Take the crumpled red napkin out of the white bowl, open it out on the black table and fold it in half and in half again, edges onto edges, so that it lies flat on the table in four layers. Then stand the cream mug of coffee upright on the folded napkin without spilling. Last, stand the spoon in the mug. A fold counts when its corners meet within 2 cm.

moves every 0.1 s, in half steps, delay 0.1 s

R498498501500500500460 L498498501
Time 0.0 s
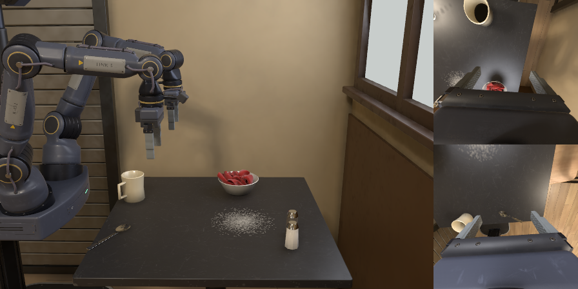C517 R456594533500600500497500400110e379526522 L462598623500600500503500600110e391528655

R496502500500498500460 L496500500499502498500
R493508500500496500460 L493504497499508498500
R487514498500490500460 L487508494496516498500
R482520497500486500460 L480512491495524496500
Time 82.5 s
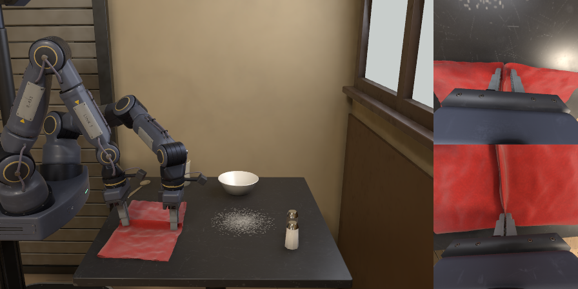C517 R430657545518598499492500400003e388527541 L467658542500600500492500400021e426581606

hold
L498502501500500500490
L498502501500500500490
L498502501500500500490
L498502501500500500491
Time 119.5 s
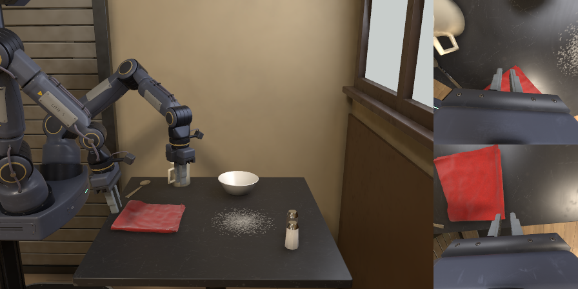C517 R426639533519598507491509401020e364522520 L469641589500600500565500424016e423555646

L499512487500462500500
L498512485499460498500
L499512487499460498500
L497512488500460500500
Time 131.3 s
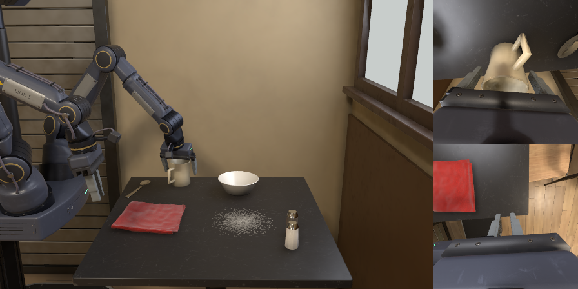C517 R423616503518598500497500400020e341525511 L466648636510593536404500528098e406538631

L500500500500500500460
L498500501500500500460
L498500501500500500490
L498496501500500500490
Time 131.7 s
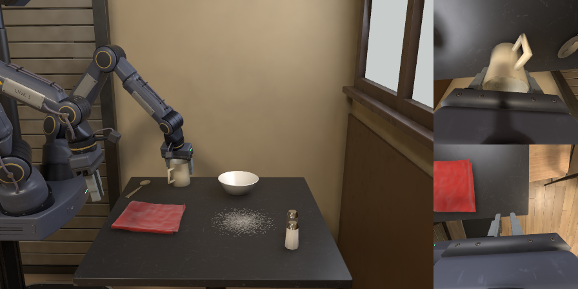C517 R423616503518598500497500400020e341525511 L466648636510593536404500528074e406539630

L498480501500500500490
L498460497
L493444478499502498500
L489442452499504498500
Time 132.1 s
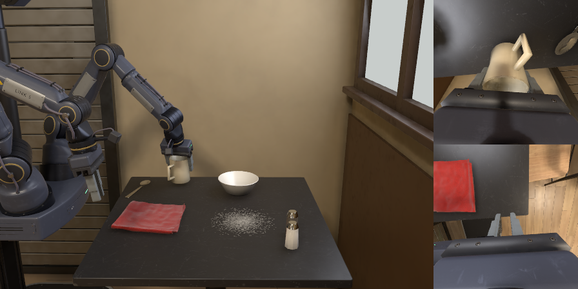C517 R423616503518598500497500400020e341525511 L466643635510593536404500528074e405537631

L482458422500508500500
L477480399500510500500
L475494388500510500500
L474496387500510500500
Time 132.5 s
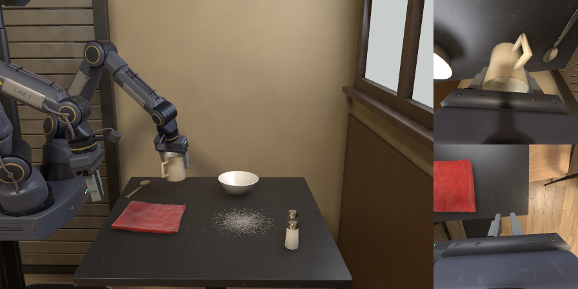C517 R423616503518598500497500400020e341525511 L462636618512593535406500533074e400534627

L475496388500510500500e497514450
L474496387500512500500
L475496388500512500500
L476496393499510498500
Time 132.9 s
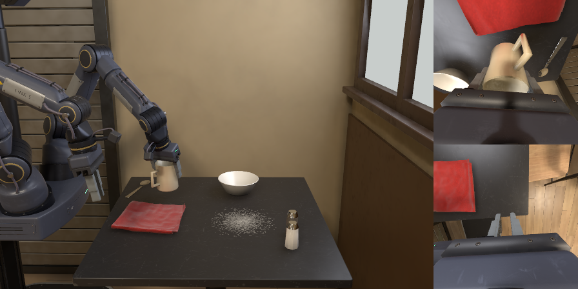C517 R423616503518598500497500400020e341525511 L458636595515593535408499540074e398537616

L475496388497510499500
L475498388498510501500
L475504395500510500500
L479516414500510500500
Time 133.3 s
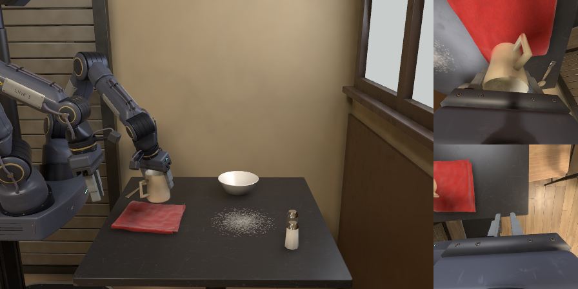C517 R423616503518598500497500400020e341525511 L453636572517593534412499547074e396542604

L486532443
L495546477
L499544498
L498534504499500498536
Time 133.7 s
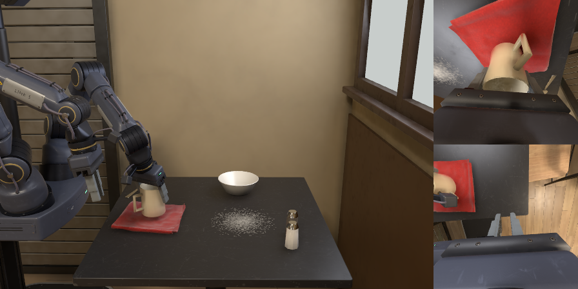C517 R423616503518598500497500400020e341525511 L451644561518593533413499550074e397549595

L499516503
hold
hold
hold
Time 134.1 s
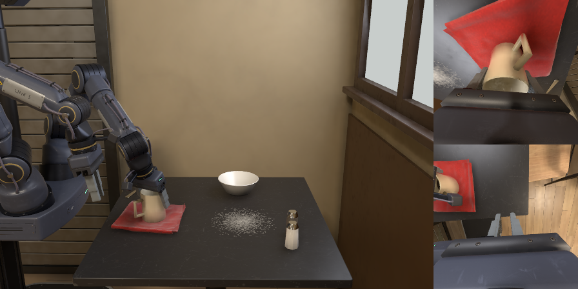C517 R423616503518598500497500400020e341525511 L451647561519593533413500550085e397551593

hold
hold
hold
hold
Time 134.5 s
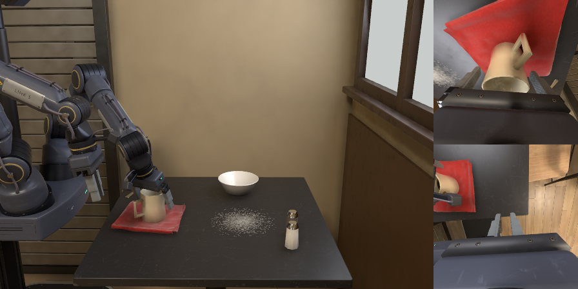C517 R423616503518598500497500400020e342525511 L451647561519593532413500550110e397551593

hold
L494478494
L490452487
L484422477
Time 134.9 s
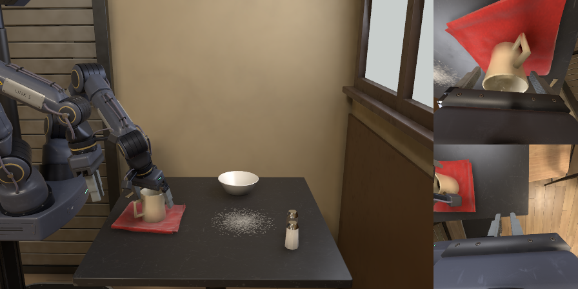C517 R423616503518598500497500400020e342525511 L450644561519593532413500550110e397550593

L478410480
L465412508498496501500e475456532
L454430547498490501500e472442553
L445452581498486501500
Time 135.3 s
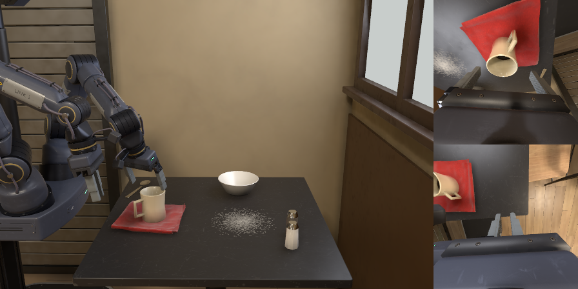C517 R423616503518598500497500400020e342525511 L445628560518593532412500548110e392544597

L443476594498486501460
L446498602499488503460
L451514603498488501460
L457536602498488501500
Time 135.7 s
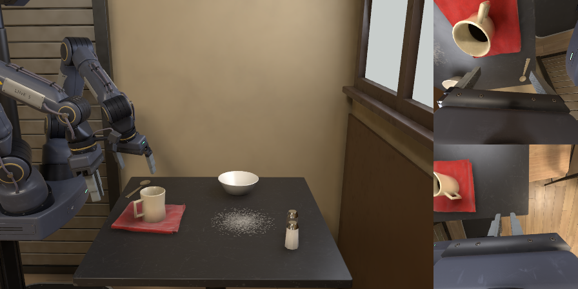C517 R422616503518598500497500400020e342525511 L434624579514593532408500540105e384531612

L461550597500490500460
L466560594501492502460
L469562590498492501460
L472570581498492501500
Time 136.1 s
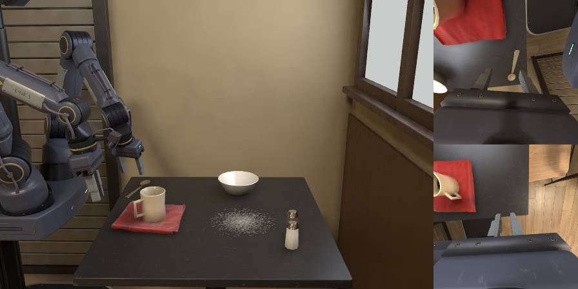C517 R423616503518598500497500400020e342525511 L427635599512594533406500534053e381526621

L477574566
L485568540500498500500
L493552519
L498528504
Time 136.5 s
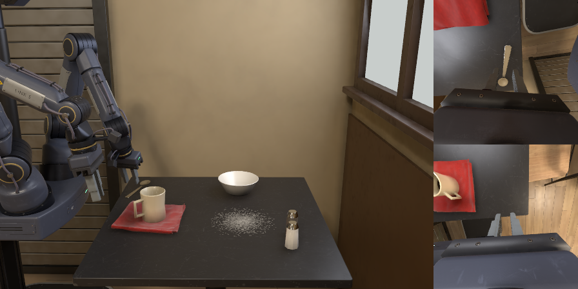C517 R423616503518598500497500400020e342525511 L423649610511594532405500531030e384528620

L498508501
hold
hold
L498512501500502500500
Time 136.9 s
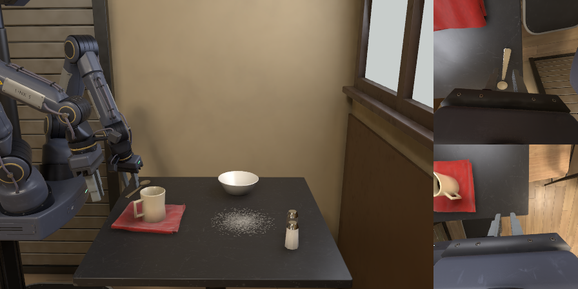C517 R423616503518598500497500400020e342525511 L423651610511594532405500531030e386529618

L500526500
L498532501500502500500e521518480
L498528501
L498516501
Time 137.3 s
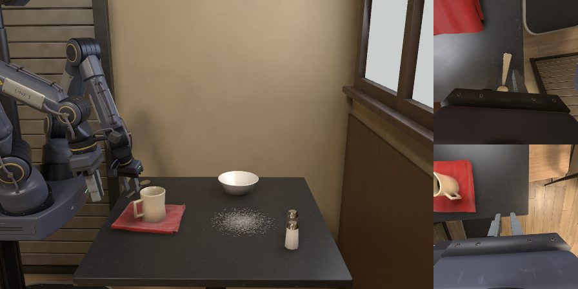C517 R423616503518598500497500400020e342525511 L423656610511594533405500532030e388531615

hold
hold
L497500502500500500470
hold
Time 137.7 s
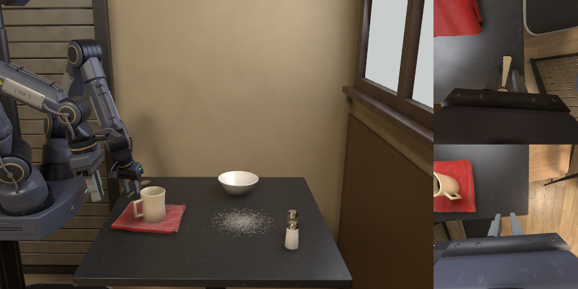C517 R423616503518598500497500400020e342525511 L423658610511594532405500532030e390533613

hold
hold
hold
hold
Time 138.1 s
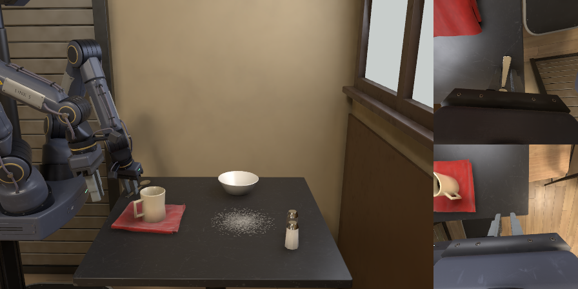C517 R423616503518598500497500400020e342525511 L423658610511594533405500532014e390533613

hold
hold
L498488501498500501500
L498470501496500500500
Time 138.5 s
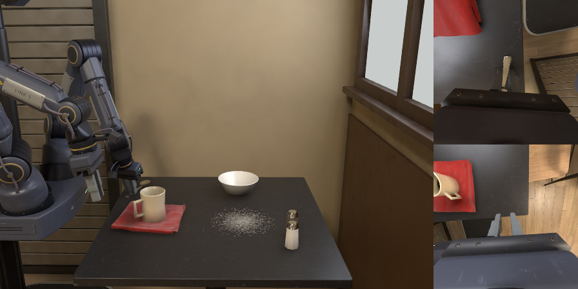C517 R423616503518598500497500400020e342525511 L423658610511594533405500532013e390533613

L499444498492500503500
L499422498489500505500
L500408493484500505500
L504408488482500504500
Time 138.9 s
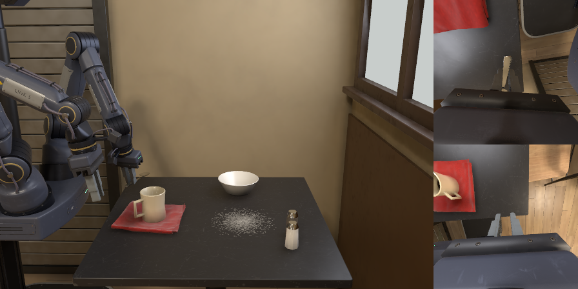C517 R423616503518598500497500400020e342525511 L423645609509596526405500532013e385527624

L505414481476500508500
L507426477471498511500
L506434472467498511500
L509436469465498512500
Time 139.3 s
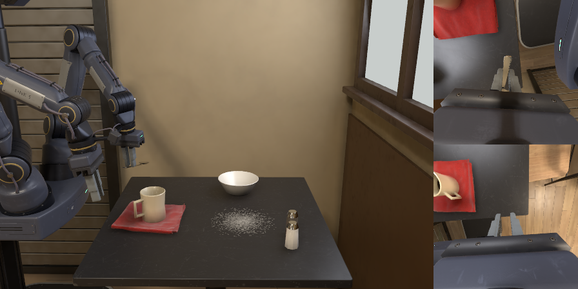C517 R423616503518598500497500400020e342525511 L424628605503600508405500532013e378522641

L510436468467500511500
L512434467466500509500
L510438468466498509500
L510442470469498510500
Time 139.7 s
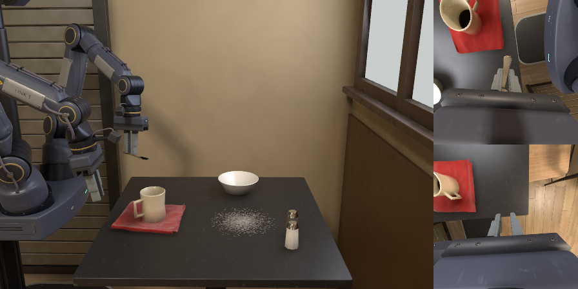C517 R423616503518598500497500400020e342525511 L427615598496599484405501531013e376522651

L506454475475500509500
L504468483483500506500
L502482492490500504500
hold
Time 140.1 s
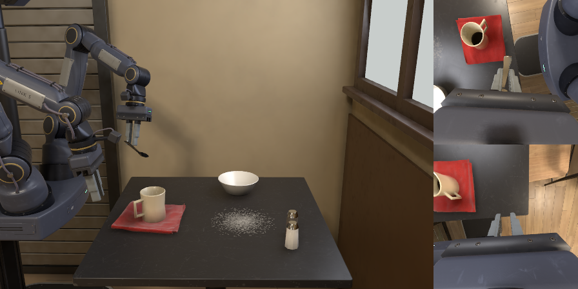C517 R423616503518598500497500400020e342525511 L428607593490595469405500530013e375522655

L497496499
hold
hold
hold
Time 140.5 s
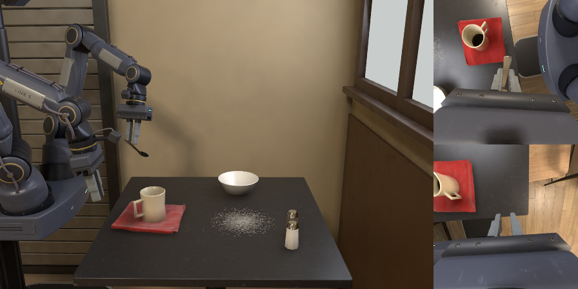C517 R423616503518598500497500400020e342525511 L428606593490594468405500531013e376522655

L498500501
hold
L496502500
hold
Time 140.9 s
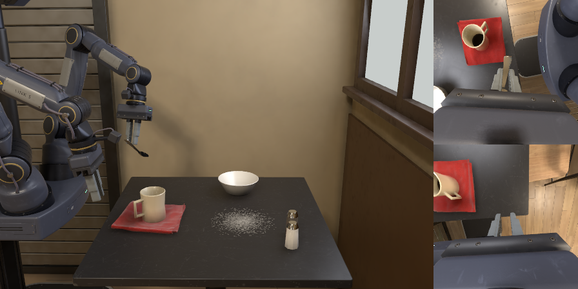C517 R423616503518598500497500400020e342525511 L428607593490594468405500531013e376522655

L498498501
hold
L499498498
L506492480492500503500
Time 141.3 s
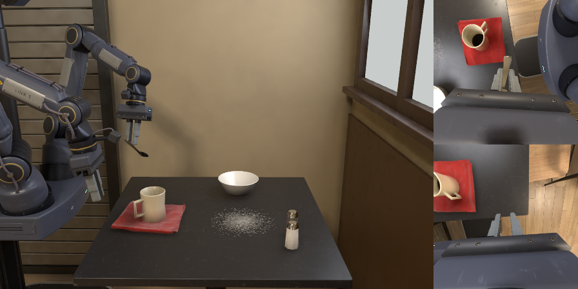C517 R423616503518598500497500400020e342525511 L428607593490594468405500531013e376522655

L516484457484498505500
L527474429475498509500
L535468408468498508500
L541462395462500512500
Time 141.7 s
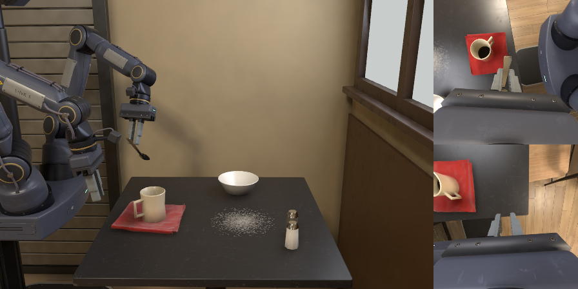C517 R423616503518598500497500400020e342525511 L432603582486589457405500530013e380523652

L545464390462500512500
L545478390466498509500
L542498394472498508500
L534526415482498504500
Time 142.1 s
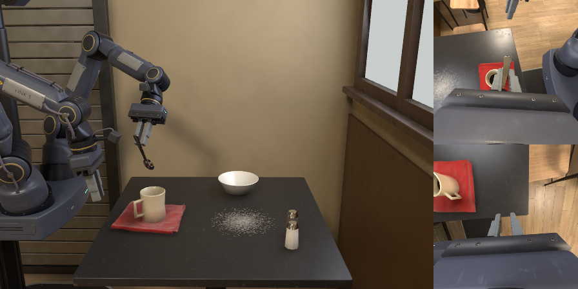C517 R423616503518598499497500400020e342525511 L442598560480575437404500529013e393528644

L525552442
L512570474499498498500
L502580492503500498500
L498582501508500497500
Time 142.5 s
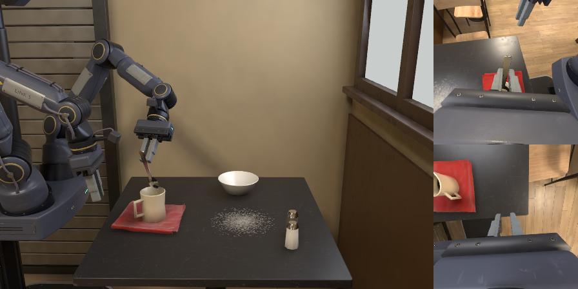C517 R423616503518598500497500400020e342525511 L446609549480571433404500529013e404535636

L498576504508500497500
L499560506
L499546510502500499500
L502534511
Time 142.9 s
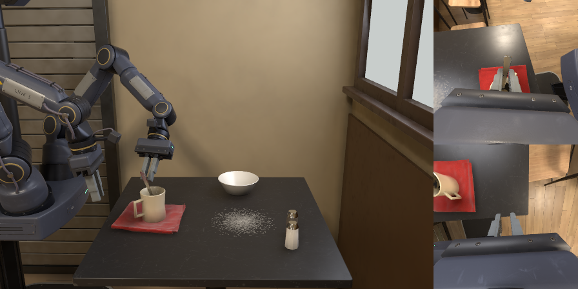C517 R423616503518598500497500400020e342525511 L446623549480574436404500529013e408539633

L500528512500500500514
L501516509
hold
hold
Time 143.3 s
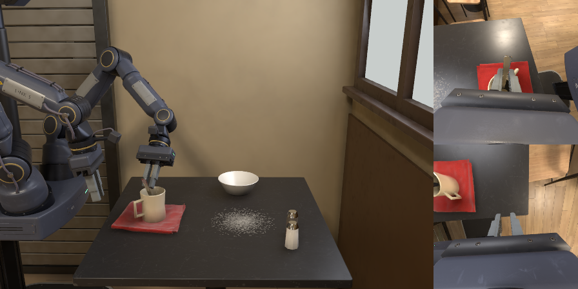C517 R423616503518598500497500400020e342525511 L447629551480574436404500529013e411542634

hold
hold
L498496504
L501484513
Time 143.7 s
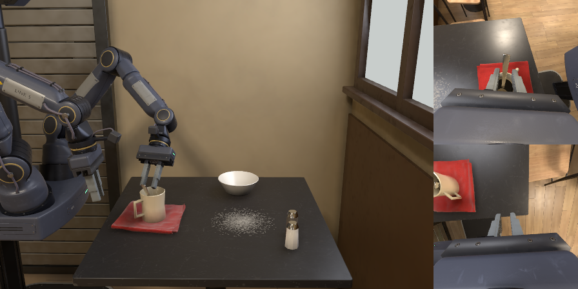C517 R423616503518598500497500400020e342525511 L447629551480574436404500529027e411542634

L505468527
L506448543502500499500
L499434555506500499500
L480428559516500495500
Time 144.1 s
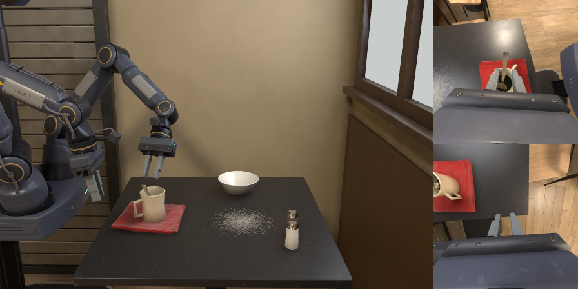C517 R423616503518598500497500400020e342525511 L448621557481575437404500529027e408539637

L462430556527500490500
L451436549531500490500
L451440547530500491500
L462454538523500495500
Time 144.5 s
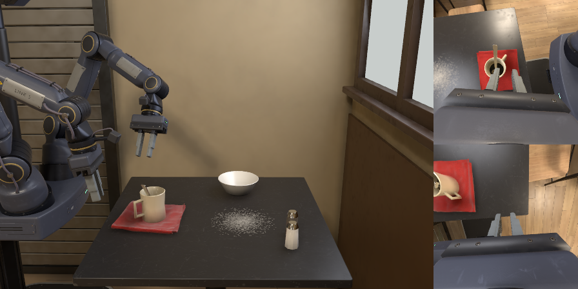C517 R422616503518598500497500400020e342525511 L441607568486586451404500529027e394529641

L475468525517502497500
L487484513
hold
L497500502500500500500
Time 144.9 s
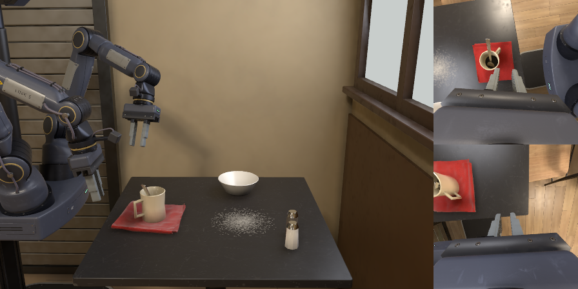C517 R423616503518598500497500400020e342525511 L437602572487590459404500529027e386525643

hold
hold
hold
hold
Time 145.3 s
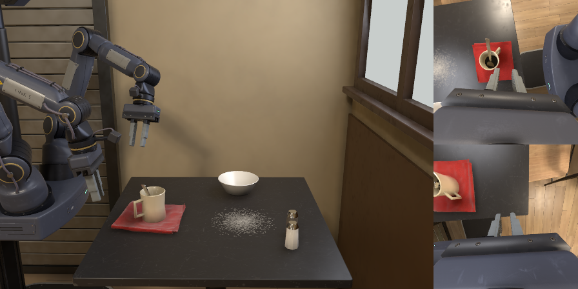C517 R423616503518598500497500400020e342525511 L436602572487591459404500529027e386525643

hold
hold
hold
hold
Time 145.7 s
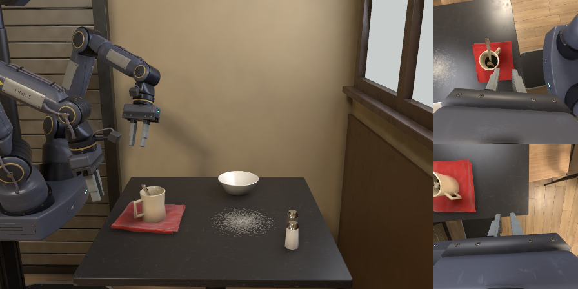C517 R423616503518598500497500400020e342525511 L436602572487590459404500529027e386525643

hold
hold
hold
hold
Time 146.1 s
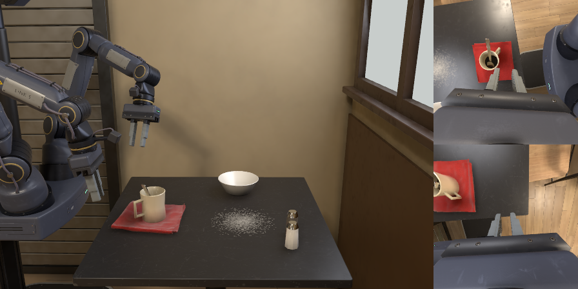C517 R423616503518598500497500400020e342525511 L436602572487590459404500529027e386525643

hold
hold
hold
hold
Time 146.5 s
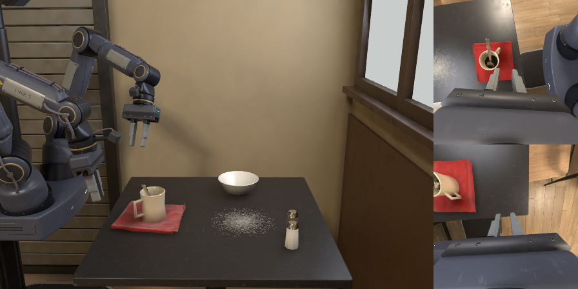C517 R423616503518598500497500400020e342525511 L436602572487590459404500529027e386525643

hold
hold
hold
hold
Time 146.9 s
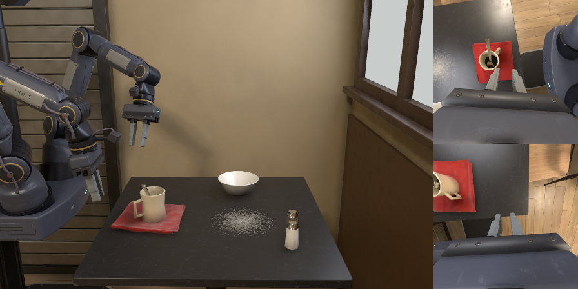C517 R423616503518598500497500400020e342525511 L436602572487590459404500529027e386525643

done
